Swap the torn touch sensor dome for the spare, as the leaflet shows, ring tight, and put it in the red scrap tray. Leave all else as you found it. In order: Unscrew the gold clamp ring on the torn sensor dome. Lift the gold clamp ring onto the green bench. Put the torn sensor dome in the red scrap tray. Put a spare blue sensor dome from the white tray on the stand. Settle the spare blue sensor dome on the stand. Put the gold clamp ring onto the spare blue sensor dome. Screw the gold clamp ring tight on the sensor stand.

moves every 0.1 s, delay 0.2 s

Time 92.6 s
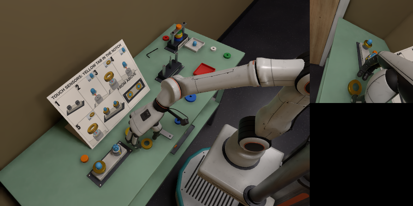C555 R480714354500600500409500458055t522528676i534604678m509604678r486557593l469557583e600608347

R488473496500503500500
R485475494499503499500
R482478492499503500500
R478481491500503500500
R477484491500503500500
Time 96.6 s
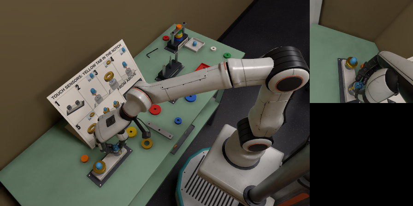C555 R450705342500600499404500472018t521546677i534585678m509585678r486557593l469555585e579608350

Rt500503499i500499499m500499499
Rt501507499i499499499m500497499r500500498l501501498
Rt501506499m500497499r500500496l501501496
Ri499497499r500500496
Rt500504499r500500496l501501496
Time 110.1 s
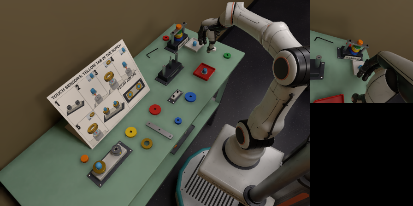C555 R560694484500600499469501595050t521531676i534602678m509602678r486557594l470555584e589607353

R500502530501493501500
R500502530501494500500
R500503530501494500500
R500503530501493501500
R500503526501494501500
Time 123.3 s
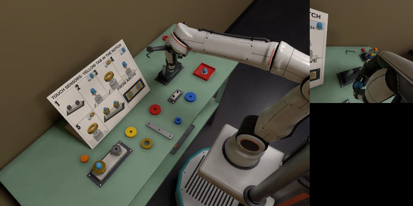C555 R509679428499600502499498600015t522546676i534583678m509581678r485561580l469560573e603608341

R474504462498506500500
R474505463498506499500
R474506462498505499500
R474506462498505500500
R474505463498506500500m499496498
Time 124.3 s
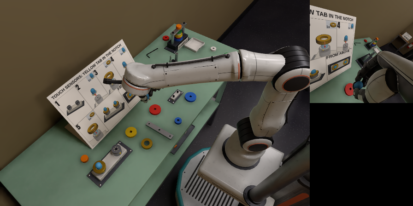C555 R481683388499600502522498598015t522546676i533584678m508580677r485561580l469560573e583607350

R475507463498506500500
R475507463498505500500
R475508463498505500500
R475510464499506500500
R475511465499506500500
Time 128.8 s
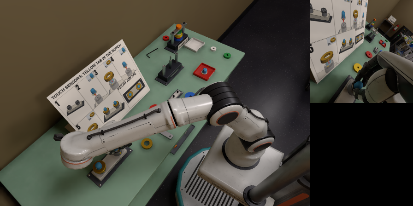C555 R451704341500600501547499588015t522545676i534584678m508580678r486560583l469558575e538625336

hold
R501500500
R502500500
hold
R501501500
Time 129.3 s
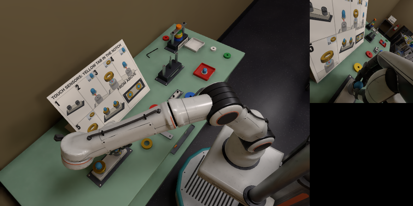C555 R451705341500600501547499588015t522545676i534584678m508580677r486560583l469558575e538625336

hold
hold
R502499501m500498500
Rr500500499
R501499500
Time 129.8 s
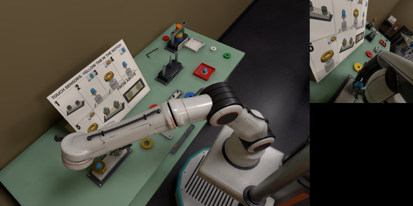C555 R451705341500600501547499588015t522545676i534584678m508580677r486560583l469558575e538625336

hold
hold
hold
hold
R502500500
hold
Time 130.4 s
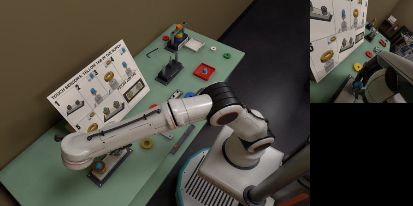C555 R451705341500600501547499588015t522545676i534584678m508580678r486560582l469558575e538625336

R503500500
R502501500t499506499m500498499r500501499l501500499
R502501500t499506498i499496499r500501498
Rl500501498
Rt500506498r500501498
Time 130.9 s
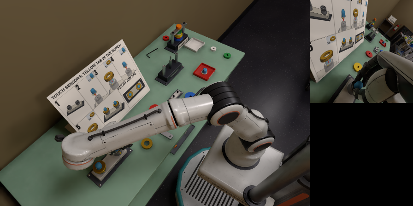C555 R451705341499600501547500588015t522546676i534584678m508580677r486560582l469558574e538625336

hold
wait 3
R501500501
hold
R500500501
hold
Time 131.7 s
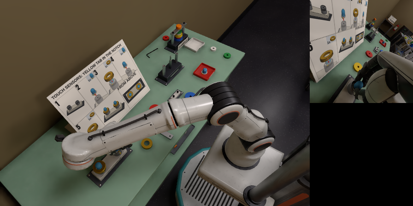C555 R451705341500600501547499588014t521546676i533584678m508579677r486561580l469559573e538625336

R501500501
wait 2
Rt501504499i500497499
Rt500501500i500499500m500499500
Rt500499500i500501500m500501500
Rt500499500i500502500m500502500
Rt500498500i500502500m500502500
Rt500498500i500502500m500503500
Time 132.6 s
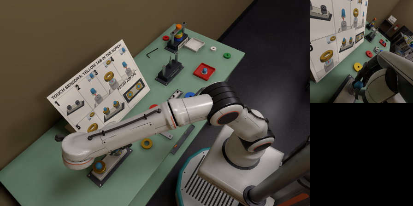C555 R451705341500600501547500588016t521545676i534584678m508580677r486561580l469559573e538625336

Rt500494500i500506500m500508500r500499502l500499502
Rt500489500i500511500m500519500r500500505l500500504
Rt501487500i500514500m500519500r500497508l501498507
Rt501492500m500511500r500499504l501499504
Rt500498500m501503501r500496506l501497505
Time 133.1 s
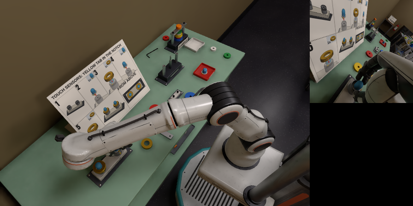C555 R451706341500600501547499588033t521538676i534592678m508591677r486560582l468559575e538625336

Rr500498505l501498504
Rl501498504
Rr500500502l501500503
R501498501r500501502
hold
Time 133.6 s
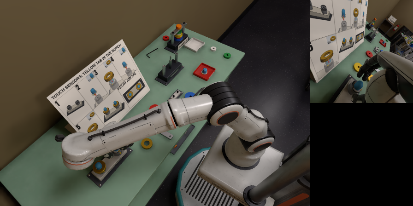C555 R451705341500600501547499588050t521531676i534602678m509602678r486557592l470555584e538625336

R501498500r500500501
R501498500
hold
hold
R501499500500498500500
R501499500500495500500
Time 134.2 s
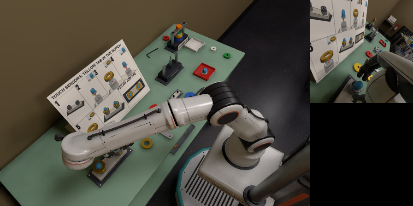C555 R451705341500600501547499588050t521531676i534602678m509602678r486557594l470555585e538625336

R501498500500491500500
R501497501500488500500
R502497500500485500500
R501497500500483501500
R501497500500483501500
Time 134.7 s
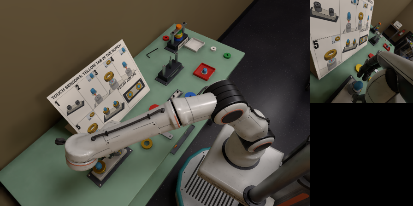C555 R451705341500600501536499593050t521531676i534602678m509602678r486557594l470555585e541623336

R501496501500482500500
R501496501500482500500
R502496500500482501500
R502496500500482501500
R501496500500482501500
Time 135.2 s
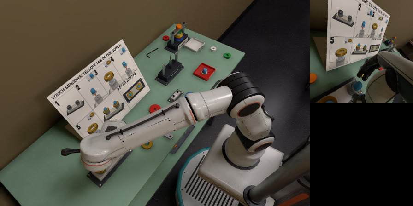C555 R451704342500600500503500600050t521531676i534602678m509602678r486557594l470555585e550617338

R501496500499482500500
R501496500499482500500
R501496501500482501500
R501497501500482501500
R501497501500483501500
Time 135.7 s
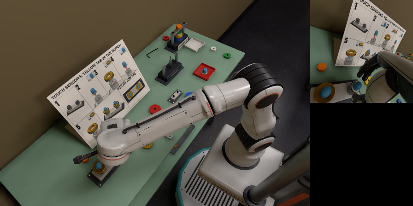C555 R451702341500600500469500595050t521531676i534602678m509602678r486557594l470555585e561612341

R501496501500483501500
R501496501500482501500
R501496501499482501500
R501497501499483500500
R501497501500482500500
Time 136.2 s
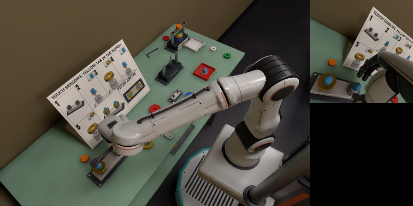C555 R451701342500600500439500579050t521531676i534602678m509602678r486557594l470555585e570609345

R501497501500482501500
R501496501499482501500
R502497501499482500500
R502497501499482500500
R501497501499483501500
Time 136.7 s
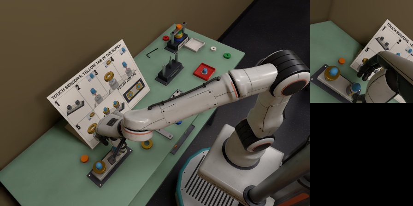C555 R451700342500600500416500554050t521531676i534602678m509602678r486557594l470555585e578608348

R500496501499483501500
R501497501499482500500
R501497501499482500500
R501496501499482501500
R501496501499483501500
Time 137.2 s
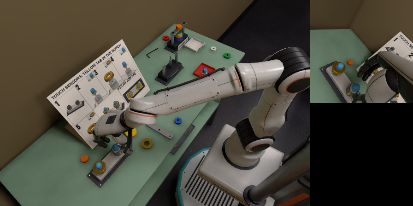C555 R450699342501600500403501523050t521531676i534602678m509602678r486557594l470555585e583607349

R501496501499483500500
R501497501499483500500
R500497501499484500500
R500497501499487500500
R501498501499491500500
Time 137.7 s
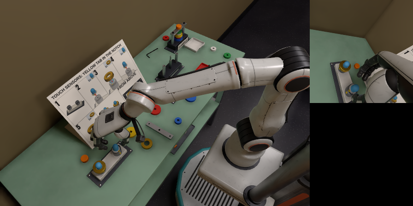C555 R450697342501600500401501489050t521531676i534602678m509602678r486557594l470555585e583607350

R501498500499494500500
R501499500499497500500
hold
hold
hold
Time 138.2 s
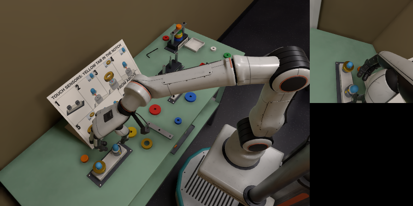C555 R450697342500600500404500473050t521531676i534602678m509602678r486557594l470555585e581607350

R501500501t500504500i500496500m500496500
R502502501t501503500i500499500m500498499r500500499l500500499
R502503501t500500501i500499500m500498500r499500500
R501504500t500499500
R501505500t500504500i500497500m500497500r500501498l500500498
R501507500t500501500i499500500m500499500r500501500l501500500
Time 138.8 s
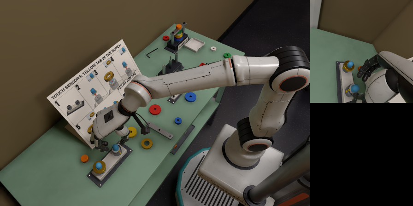C555 R450698342501600499404500473046t521533676i534600678m509600678r486557593l470555584e581607350

R501507501t500505500i500498500m500498500r500500499l501500500
R501507501500499500500t500499500i500499500m500501500r500500501l500500501
R501507501t500499500i500499500l500500501
R501507500r500500501
R501506500
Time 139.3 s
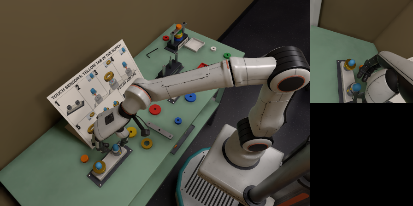C555 R450702342501600499404501473040t522536677i534598678m509597678r486557593l470555584e580607350

R501504501
R501503501
R501502500
hold
hold
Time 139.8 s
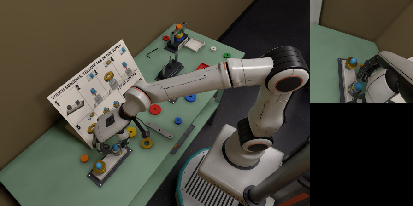C555 R450705342501600499404501472042t521534677i533598678m509599678r486557594l470555585e578608350

hold
R501499501t500505500i500496500m500495500
R502499502
Rt500505500i500496500m500495500
R501499502t500504500i500496500m500495500
Rt500504500i500496500m500495500
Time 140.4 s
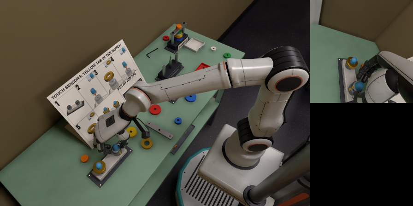C555 R450705342501600499404501473033t521539677i533594678m509594678r486557594l470555585e579608350

Rt500504500i500495500m500495500
Rt500504500i500496500m500495500
Rt500504500i500495500m500495500
Rt500504500i500495500m500495500
Rt500499500i500495500m499500500
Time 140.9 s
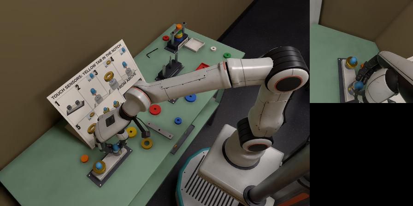C555 R450705342501600499404501473021t522545677i533587678m509586678r486557594l470555585e578608351

Ri500498500
Rt500505499m500497499r500500499l500500499
Rt500507499i500499499m500496499r500500496l501501496
Rt500505499
Ri499498499m500498499r500500496l501501496
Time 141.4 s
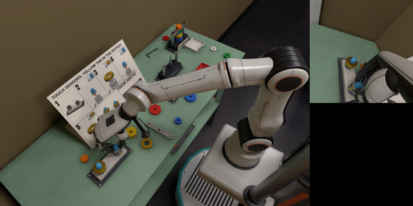C555 R450705342501600499404501473017t521546677i534584678m509584678r486557593l469555584e578608351

Rr500501496
Rt501504499l500501497
Ri500497499r500501497
Rt500505499
Rl500500499
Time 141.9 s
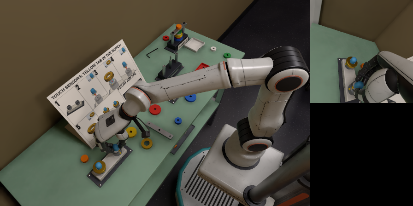C555 R450705342501600499404501472016t521546677i533584678m509583678r486558587l470557578e578608351

Rr499501498
hold
Rm500498499l501500499
hold
Rt501506498r500501499
hold
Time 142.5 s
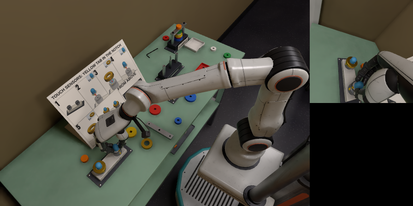C555 R450705342501600499404501473016t521546677i534584678m509583678r485559584l469558576e578608351

R502500501r500501499l500500499
Rm500497499
Rr500501499
R502500501l501501499
Rr500500499
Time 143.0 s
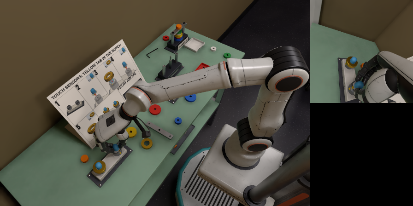C555 R450705342501600499404500473016t521547676i534584678m509583678r486560583l469558575e579608351

R501501501
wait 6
Rt501503500i500498500m500499500
R501501500t500499500i500499500m500499500
Ri500501500m500501500
Rt500499500i500502500m500502500
Rt500498500i500503500m500503500
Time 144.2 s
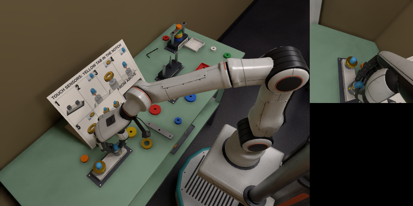C555 R450705343501600499404500473016t522546677i534584678m509583678r486560582l469559574e579608351

Rt500497500i500503500m500504501
Rt500492500i500509500m500513501r500498504l500498503
Rt500487500i500514500m500521500r500498507l501497504
Rt500487500i500514500m500524500r500499505l501497505
Rt500492500m500510500r500501505l501498504
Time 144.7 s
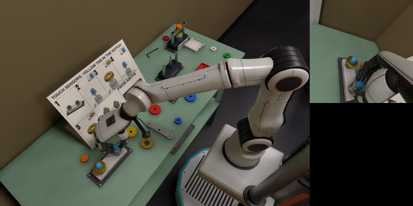C555 R450706342501600499404500473026t521541676i534590678m509588677r486559583l469558575e578608351

Rm500499500r500500503l500500502
Rr500500503l501500503
Rr500499502
Rr500499502l500500502
R501498500m500499501r500499502l500501502
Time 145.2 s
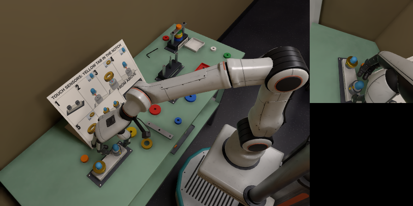C555 R450706342501600499404501472055t521529676i534604678m509605677r486558592l470555582e578608351

hold
R501498501
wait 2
R501499500
hold
R501497500
R501495501
R501491501
